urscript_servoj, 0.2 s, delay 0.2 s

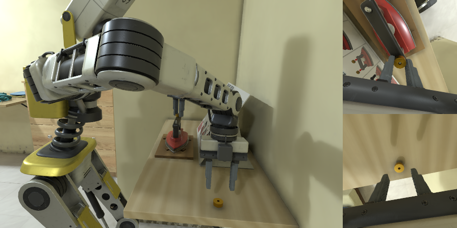R joints 106 42 -121 98 -84 74 -34, 461 -233 61, -1 -11 -99, 100 -8 0, 48. L joints 106 59 -102 124 -83 87 -72, 357 217 133, 0 0 -100, -68 73 0, 25. Torso joints 380. Base. Camera 340 -710 363, -2 97 -24, 100 2 2
servoj([1.8510, 0.7292, -2.1079, 1.7025, -1.4579, 1.2967, -0.5864]) # right
rq_move(144) # right
servoj([1.8424, 1.0286, -1.7797, 2.1709, -1.4432, 1.5170, -1.2630]) # left
rq_move(198) # left
set_torso([0.380])
set_base([0.000, 0.000, 0.0000])

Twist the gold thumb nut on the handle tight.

servoj([1.8470, 0.7277, -2.1095, 1.7013, -1.4609, 1.2924, -0.5853]) # right
servoj([1.8268, 1.0309, -1.7695, 2.1701, -1.4532, 1.5171, -1.7956]) # left
rq_move(215) # left
set_torso([0.382])
set_base([0.000, 0.000, -0.0001])
